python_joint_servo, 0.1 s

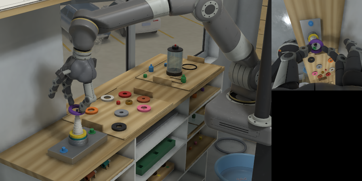R joints -72 35 -23 71 -19 83 35, 450 539 178, 18 0 -98, 98 -12 18, 32, tips 0 -28 176, 30 95 176, 0 27 179, -30 94 176. Torso joints 663. Base. Camera -487 1555 812, 52 -76 -39, -82 -57 1
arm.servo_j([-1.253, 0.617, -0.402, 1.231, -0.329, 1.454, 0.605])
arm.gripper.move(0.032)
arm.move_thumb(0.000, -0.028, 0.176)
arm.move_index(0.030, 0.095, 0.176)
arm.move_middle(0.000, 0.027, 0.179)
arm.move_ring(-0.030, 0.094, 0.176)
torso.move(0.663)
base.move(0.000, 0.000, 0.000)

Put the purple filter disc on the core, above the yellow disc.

arm.servo_j([-1.205, 0.647, -0.377, 1.192, -0.299, 1.506, 0.548])
arm.gripper.move(0.017)
arm.move_thumb(0.000, -0.019, 0.173)
arm.move_middle(0.000, 0.010, 0.174)
